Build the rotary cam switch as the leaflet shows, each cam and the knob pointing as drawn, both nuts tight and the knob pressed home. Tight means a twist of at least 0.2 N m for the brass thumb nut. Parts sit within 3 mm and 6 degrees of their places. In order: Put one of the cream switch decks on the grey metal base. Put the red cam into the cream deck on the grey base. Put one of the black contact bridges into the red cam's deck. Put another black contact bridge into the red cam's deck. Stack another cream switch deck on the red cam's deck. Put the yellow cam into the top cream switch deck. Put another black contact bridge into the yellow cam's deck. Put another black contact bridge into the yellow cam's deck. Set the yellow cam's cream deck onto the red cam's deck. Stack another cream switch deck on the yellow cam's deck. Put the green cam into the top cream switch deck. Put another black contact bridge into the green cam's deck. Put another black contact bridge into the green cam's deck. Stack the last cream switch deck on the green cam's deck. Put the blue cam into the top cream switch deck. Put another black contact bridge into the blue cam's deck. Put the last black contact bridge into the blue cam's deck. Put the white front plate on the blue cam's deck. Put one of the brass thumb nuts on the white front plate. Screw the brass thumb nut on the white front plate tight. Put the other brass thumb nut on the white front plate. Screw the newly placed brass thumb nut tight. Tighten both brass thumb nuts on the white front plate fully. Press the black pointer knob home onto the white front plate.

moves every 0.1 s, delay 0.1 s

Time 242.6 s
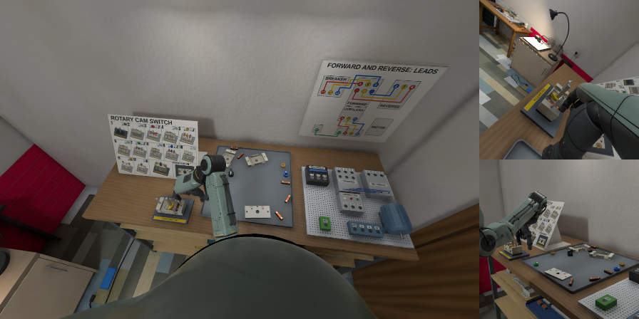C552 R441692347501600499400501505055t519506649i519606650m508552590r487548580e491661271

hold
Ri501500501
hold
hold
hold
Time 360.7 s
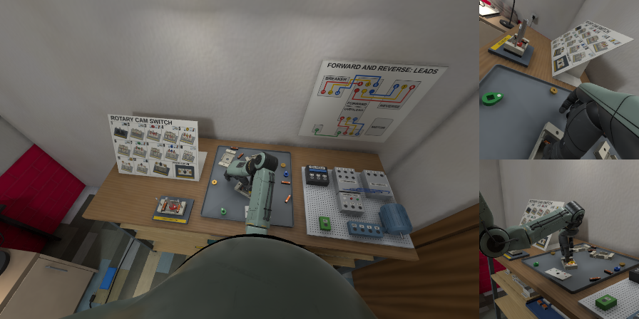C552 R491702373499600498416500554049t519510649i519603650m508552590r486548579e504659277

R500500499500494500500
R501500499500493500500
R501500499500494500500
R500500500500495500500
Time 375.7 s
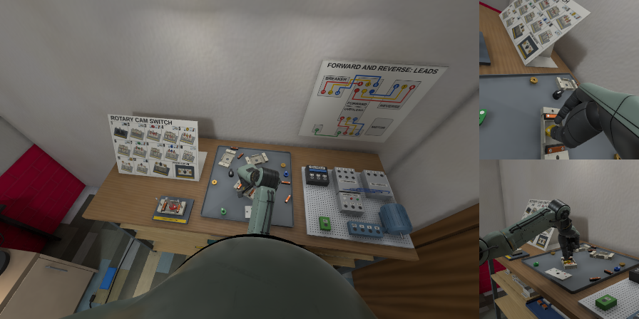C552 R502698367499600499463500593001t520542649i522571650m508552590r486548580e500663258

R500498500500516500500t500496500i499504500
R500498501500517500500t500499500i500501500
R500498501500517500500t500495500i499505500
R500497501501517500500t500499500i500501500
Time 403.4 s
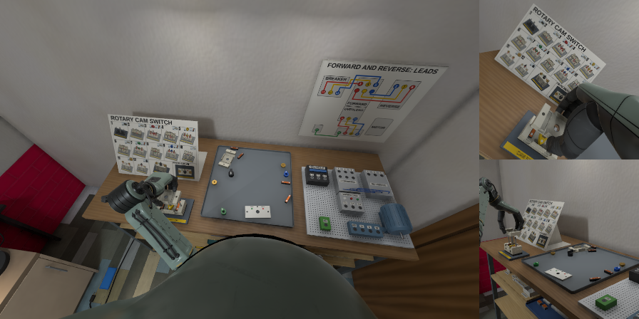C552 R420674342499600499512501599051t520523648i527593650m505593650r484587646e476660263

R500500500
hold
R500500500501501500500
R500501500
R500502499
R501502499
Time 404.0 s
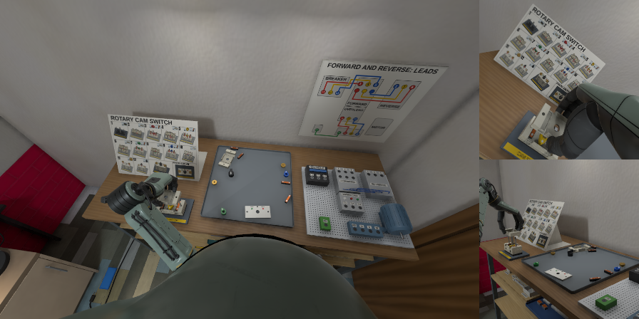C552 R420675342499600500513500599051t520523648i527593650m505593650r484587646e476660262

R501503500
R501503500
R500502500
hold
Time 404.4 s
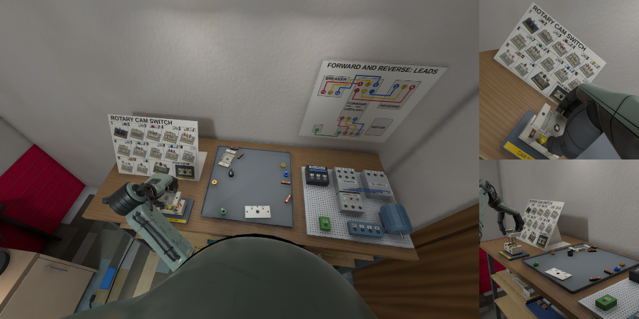C552 R420676342499600500513500599051t520523648i527593650m505593650r484587646e477661262

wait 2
R500500500
R501501500
R501502499
hold
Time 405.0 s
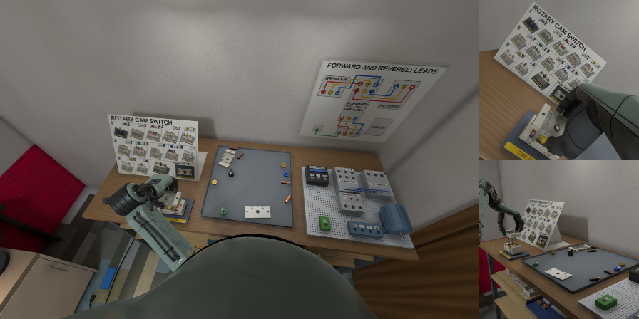C552 R420677342499600500513500599051t520523648i527593650m505593650r484587646e477661262

R500502500
R500503500
R500503500
R500502500
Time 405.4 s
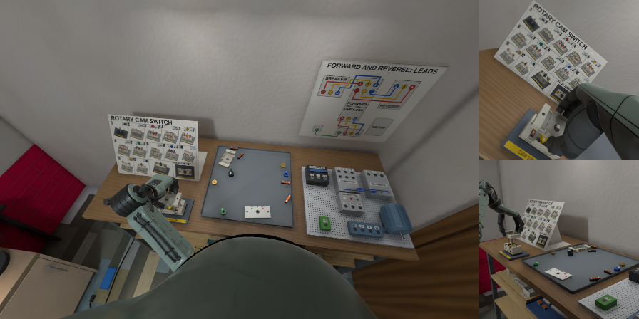C552 R420678342499600500513500599051t520523648i527593650m505593650r484587646e477661261

R500502500
hold
hold
hold
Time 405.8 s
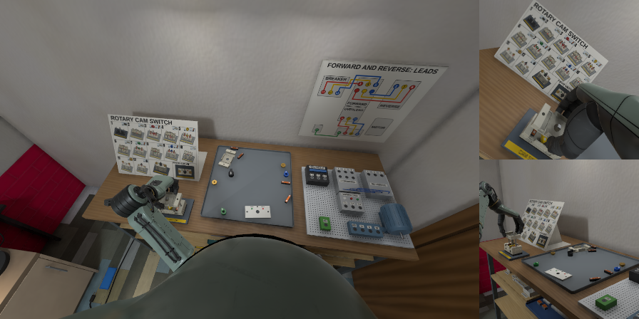C552 R420679342499600500513500599051t520523648i527593650m505593650r484587646e478661261

R500503500
R500506500
R500510500
R500513499
R500513500
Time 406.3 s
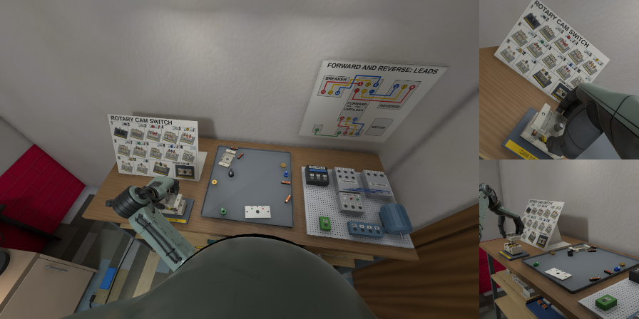C552 R420681342499600500513500599051t520523648i527593650m505593650r484587646e478661260

R500512500
R500510500
R500508500
R500506500
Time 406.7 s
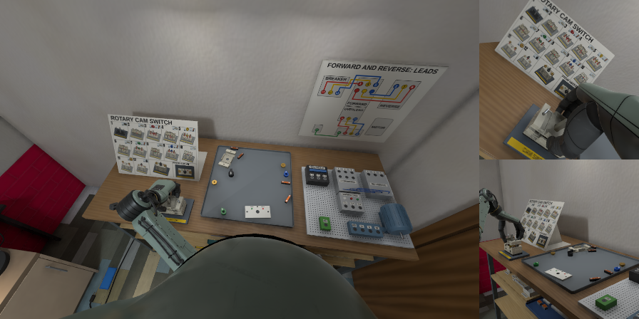C552 R420687342499600500513500599051t520523648i527593650m505593650r484587646e480662259

R500505500
R500504500
R500503500
R500502500
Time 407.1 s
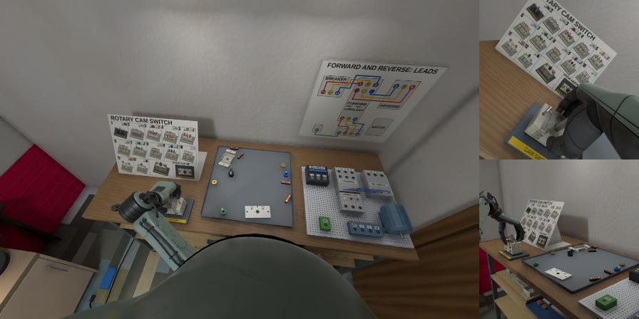C552 R420689342499600500513500599051t520523648i527593650m505593650r484587646e481662258

hold
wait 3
R500501500t501508499i499494499m500497499
Rt500501500i500499500m500499500
R500500500t500499500i500501500m500501500r500501500
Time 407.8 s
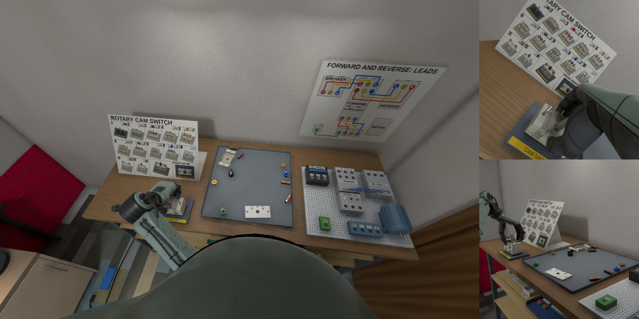C552 R420689342499600500513500599052t520522648i527593650m505594650r484587646e481662258

hold
Rt500499500i500501500m500501500r500502500
Ri500501500m500501500r500502500
Rt500496500i500505500m500505500r500505500
Rt500490500i500508500m500508500r500511500
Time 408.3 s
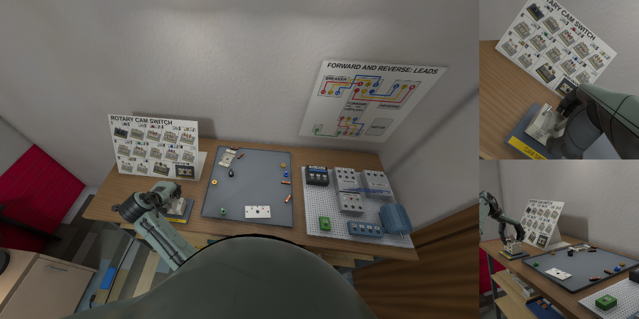C552 R420689342499600500513500599055t520520649i527595650m505595650r484589646e481662258

Rr500512500
Ri500503500m500503500
hold
R500499500
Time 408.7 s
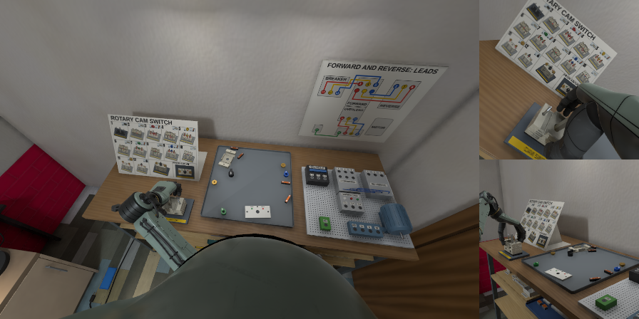C552 R420689342499600500513500599072t519511649i527602650m505602650r484601646e481662258

R502495500
R505491499
R509487499499501500500
R514485498
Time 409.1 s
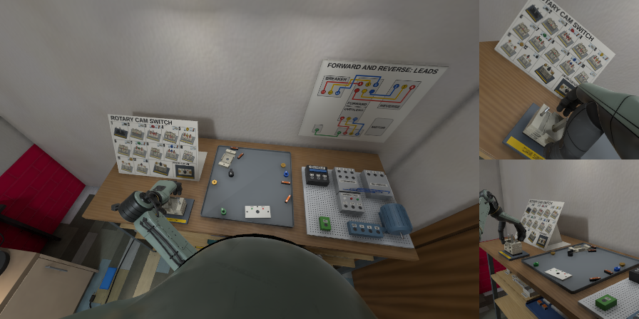C552 R421687342499600500513501599072t520511649i527602650m505602650r484602646e481662258

R522488497500503500500
R531492496500506500500
R538494495500507499500
R542494495500508499500t500501500i500499500m500499500r500499500
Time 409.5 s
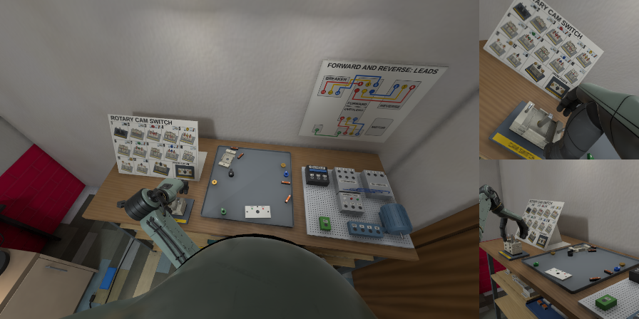C552 R430682340498600499518501598072t520511649i527602650m505602650r484602646e485663256

R541496495500509500500
R538500497500511500500t500503500m500498500
R532505499500513499500t500501500m501500500r500497500
R526510501500516499500t500505500i500498500m500499500r500495500
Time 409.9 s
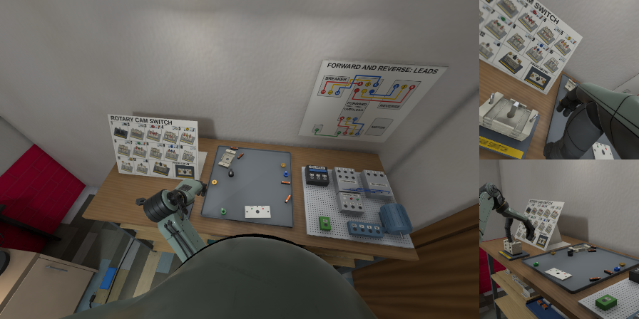C552 R448680338498600500531501595071t520512649i527601650m505601650r484601646e492664251

R523513501500517499500t500501500i500499500m500499500r500499500
R523514501500517499500t500504500i500496500m500495500r500498500
R523515501500517499500t500504500i500495500m500495500r500495500
R523514501500517499500t500506500i500494500m500494500
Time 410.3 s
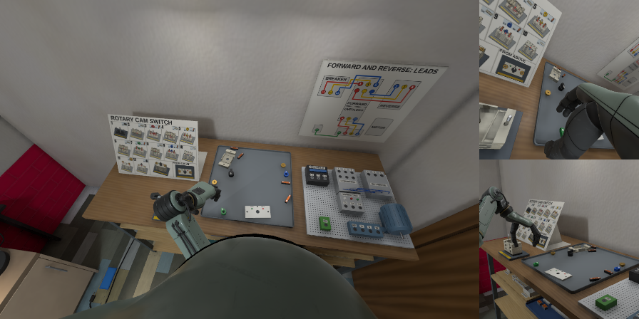C552 R459686338498600500554501584066t520515649i527599650m505600650r484598646e494664248

R522514501500517499500t500504500i500495500m500495500r500495500
R521514500500517499500t500503500i500495500m500495500r500494500
R519514500500516500500t500503500i500495500m500495500
R517514500500514500500t500503500i500495500m500495500r500494500
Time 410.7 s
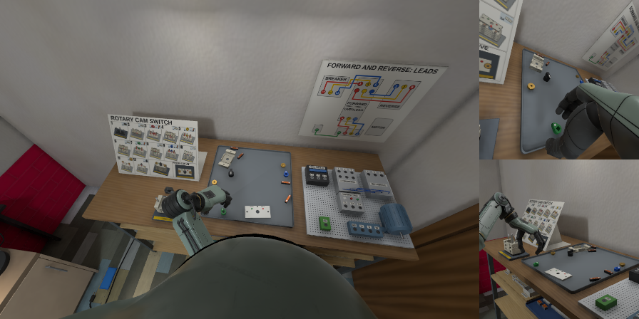C552 R469692339499600501574501567054t520520649i527593650m505592650r484592646e495664248

R514511500500512499500t500504500i500495500m500495500
R510509500500509499500t500504500i500495500m500495500
R507506500500506499500t500504500
R505504500500504500500t500501500i500499500m499500500
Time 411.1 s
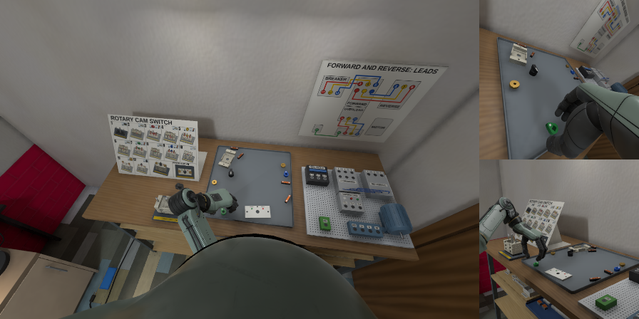C552 R476698338499600501586500551042t520525649i527586650m505586650r484586646e495664249

R502502500500502500500t500506499i500496499m500498499
Rt499502500i500500499m499500500
Rt500504500i500498500m500498500
Rt500499501i500502501m500501501
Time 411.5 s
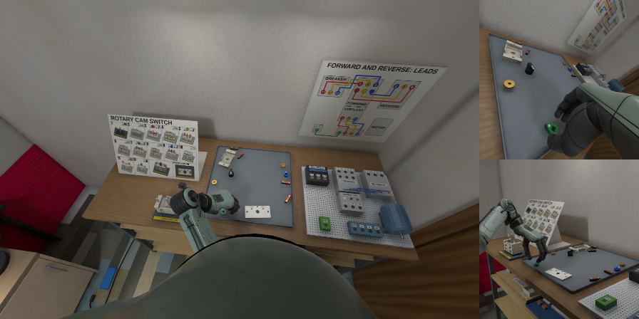C552 R477699338499600501587500549036t520529648i527583649m505584650r484586646e494664249

Rt500498500
R501502500i500502500
R501505500t500499500i500501500
R500507499
R500507500t500502500i500499500m500499500r500499500
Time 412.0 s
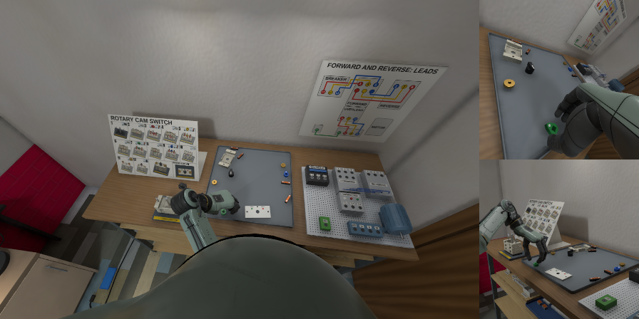C552 R477700338499600501587500549039t519527649i527585650m505585650r484586646e495664249

R500507500t500504499i500497499m500498499
R500507500t500502500i500498500m500498500r500498500
R501506500t500502500m500499500
R501504500t500505500i500498500m500499500r500498500
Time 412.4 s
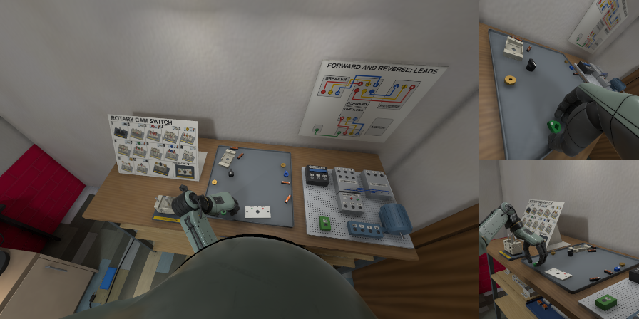C552 R477703338499600501587500549035t520530648i527583650m505583650r484585646e495664248

R500503500t500501500i500499500m500499500
Rt500502500i500498500m500498500
Rt500498500i500499500m500499500
Rt500500501m500498500r500497500
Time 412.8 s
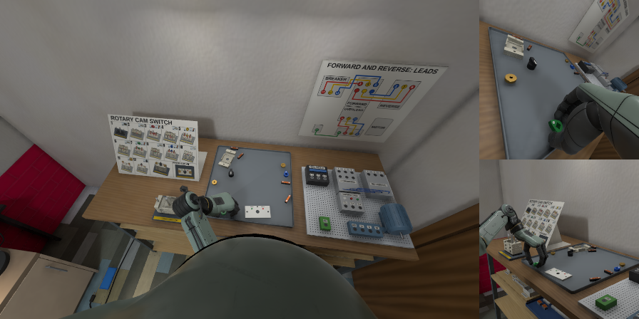C552 R477704338499600501587500549031t520532648i527582650m505582650r484583646e495664248

Rt500504500i500496500m500495500r500494500
Ri500495500m500495500
Rt500506500m500495500r500494500
Rt500504500i500495500m500495500r500495500
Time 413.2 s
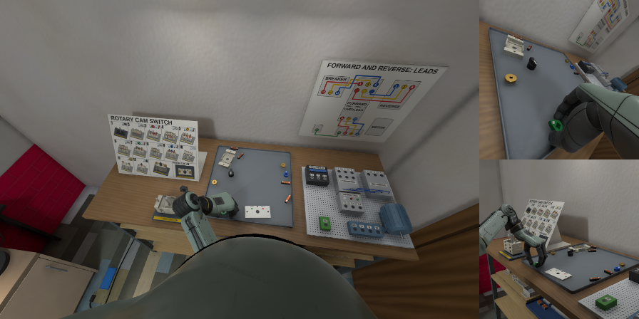C552 R477704338499600501587500549022t520536649i527577650m505577650r484577646e495664248

Rt500504500i500496500
Rt500504499i500498500m500499500
Rt500507498i500497499m500499499r500496500
Rt500509497i500496498m500498498
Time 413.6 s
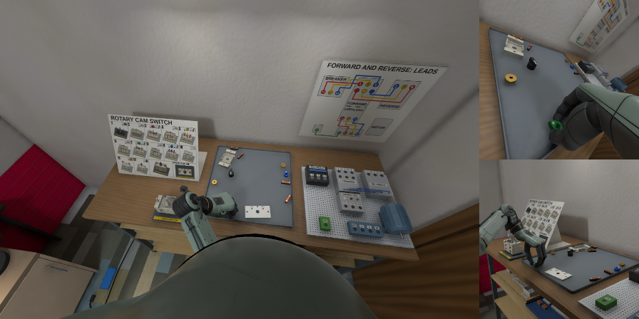C552 R477704338499600501587500549018t520538649i527575650m505574650r484572646e495664248

hold
Rt501508498i500494499m500496499r500498500
Ri500494499
hold
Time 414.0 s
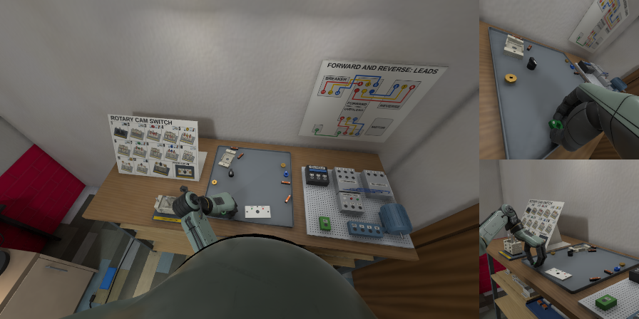C552 R477704338499600501587500549016t520539648i527574650m505574650r484569646e495664248

hold
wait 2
R500496500
R500493500
R500490500
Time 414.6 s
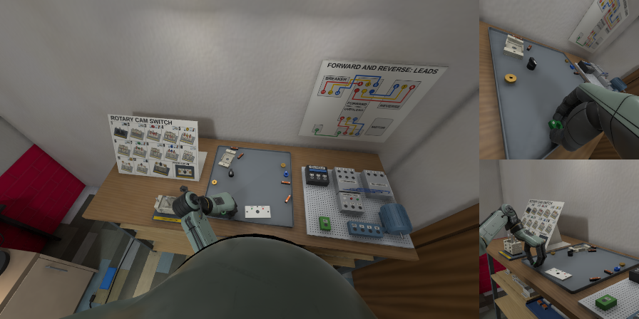C552 R477704338499600501587500549016t520539648i528574650m505573650r484568646e495664248

R499490500
R499491500
R498491500
R496491500500497500500
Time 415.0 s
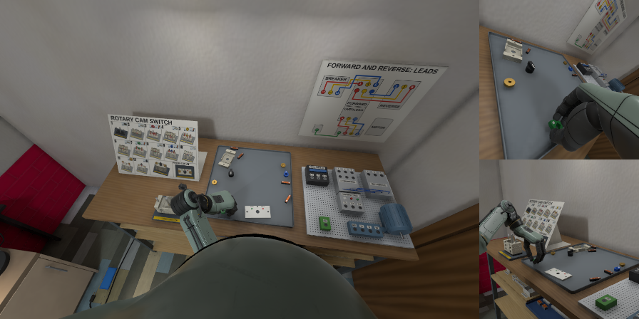C552 R477699338499600501587500549016t520539648i528574650m505573650r484568646e495664248

R493491500500494500500
R490489500500491500500
R487487500500489500500
R484485501500487500500
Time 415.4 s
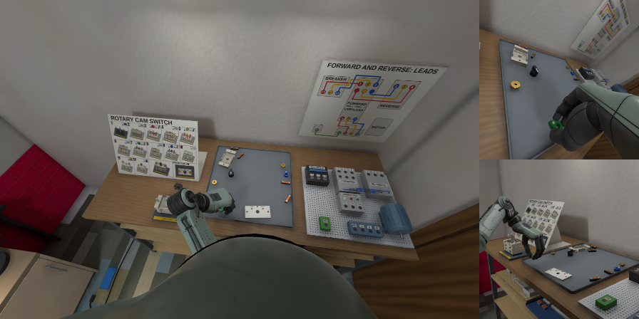C552 R473694338499600501581500558016t520539648i528574650m505573650r484568646e494664249

R481483502500485500500
R479481502500484501500
R479481502499484501500
R479480501500483500500
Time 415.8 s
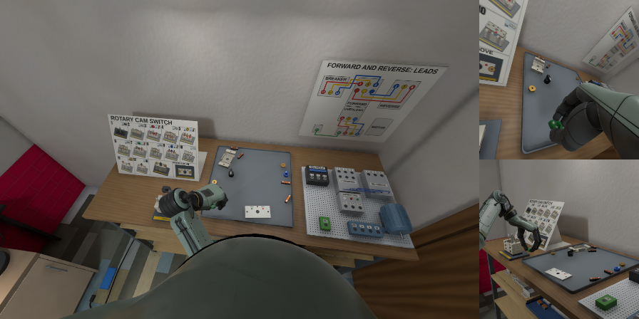C552 R465686339499600501566500575016t520539648i528574650m505573650r484568646e493664250

R479480501500483500500
R479480501500483501500
R479481501500483501500
R480482501500484500500
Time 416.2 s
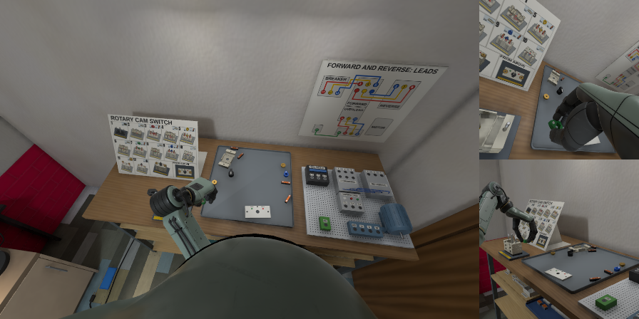C552 R456679340499600500547500588016t520539648i528574650m505573650r484568646e491664252

R481484501500486500500
R481489501500489501500
R479494501500492501500
R476498501500494500500
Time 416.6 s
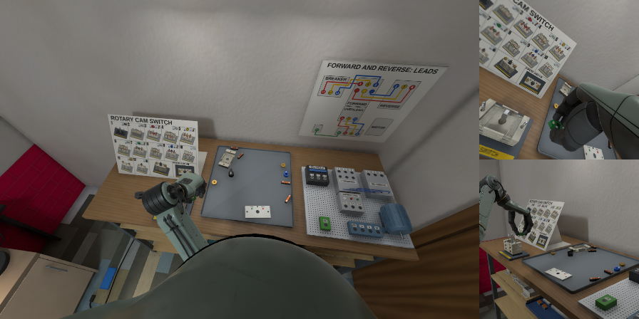C552 R447672340499600500527500596016t520539648i528574650m505573650r484568646e488663255

R474501501500495500500
R473502502500495501500
R473501502500496501500
R474501501500496500500
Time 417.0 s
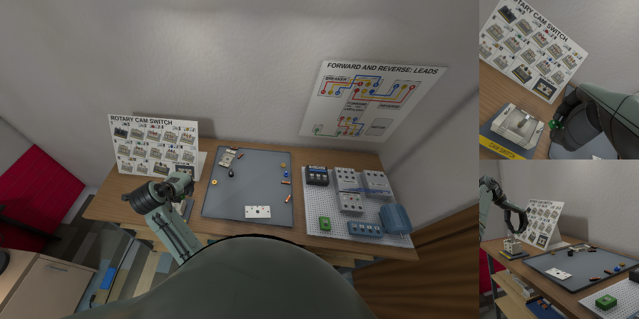C552 R436672341499600500518500598016t520539648i528574650m505573650r484568646e484662259

R475501501500496500500
R480502501500496501500
R485502501500497501500
R490503500
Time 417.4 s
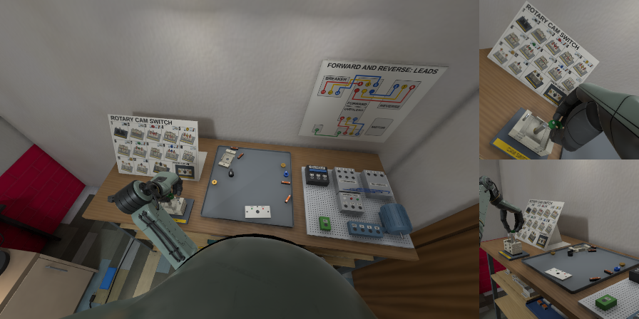C552 R425673342499600500513500599016t520539648i528574650m505573650r484568646e479661261

R492503500
R494503501
R495504501
R496503500
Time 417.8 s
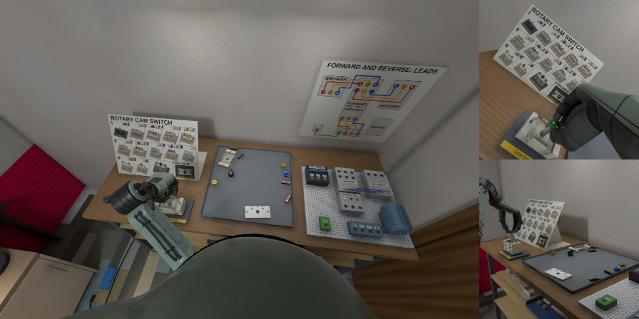C552 R421674342499600500512500599016t520539648i528574650m505573650r484568646e477661262

hold
hold
hold
R501500500500501500500
R501501500
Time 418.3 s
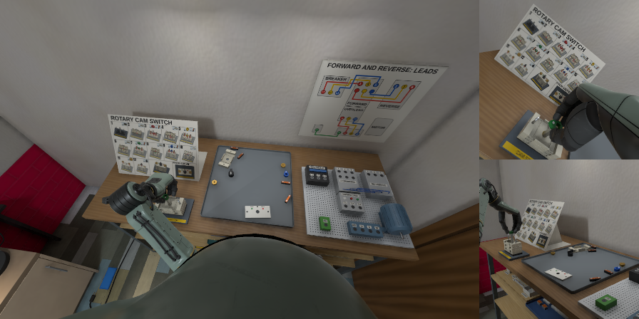C552 R420675342499600500511500599016t520539648i528574650m505573650r484568646e477661262

R500502500500501500500
R500502500
R500502500
hold
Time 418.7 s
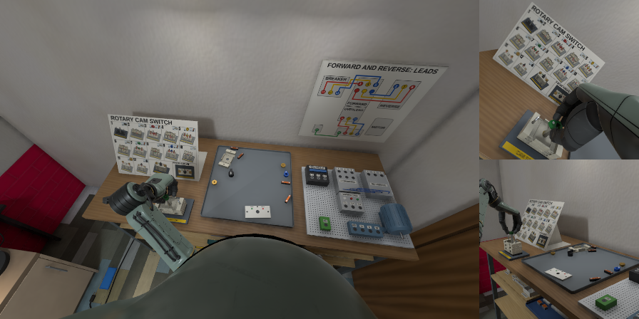C552 R420675342499600500513500599016t520539648i528574650m505573650r484568646e477661262

R500502500
R500502500
R500502500
R500502500
